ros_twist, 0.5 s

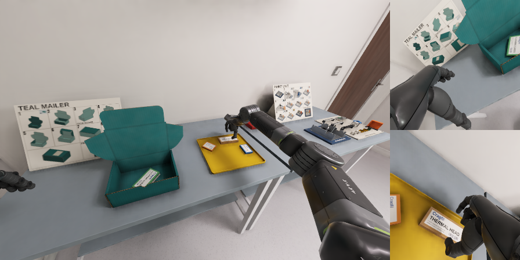R 659 -467 51, 0 1 -100, 99 -11 0, 40, tips 15 9 116, 15 84 117, 6 44 74, -10 40 66, -21 39 59. L 388 294 196, 0 0 -100, -100 0 0, 96, tips 15 12 123, 21 -106 124, 4 -106 125, -13 -107 122, -28 -104 102. Base. Head -20 29. Camera 116 -32 504, 79 -30 -54, -34 -94 3

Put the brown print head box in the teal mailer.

right_twist: {linear: {x: -0.001, y: 0.010, z: -0.034}, angular: {x: -0.01, y: 0.00, z: -0.02}}
right_gripper: {position: 0.040}
right_thumb: {thumb_x: 0.000, thumb_y: 0.000, thumb_z: 0.000}
right_index: {index_x: 0.000, index_y: 0.000, index_z: 0.000}
right_middle: {middle_x: 0.000, middle_y: 0.000, middle_z: 0.000}
right_ring: {ring_x: 0.000, ring_y: 0.000, ring_z: 0.000}
right_little: {little_x: 0.000, little_y: 0.000, little_z: 0.000}
left_twist: {linear: {x: 0.000, y: 0.000, z: 0.000}, angular: {x: 0.00, y: 0.00, z: 0.00}}
left_gripper: {position: 0.096}
left_thumb: {thumb_x: 0.000, thumb_y: 0.000, thumb_z: 0.000}
left_index: {index_x: 0.000, index_y: 0.000, index_z: 0.000}
left_middle: {middle_x: 0.000, middle_y: 0.000, middle_z: 0.000}
left_ring: {ring_x: 0.000, ring_y: 0.000, ring_z: 0.000}
left_little: {little_x: 0.000, little_y: 0.000, little_z: 0.000}
cmd_vel: {linear: {x: 0.000, y: 0.000}, angular: {z: 0.000}}
head: {pan: 0.00, tilt: 0.00}
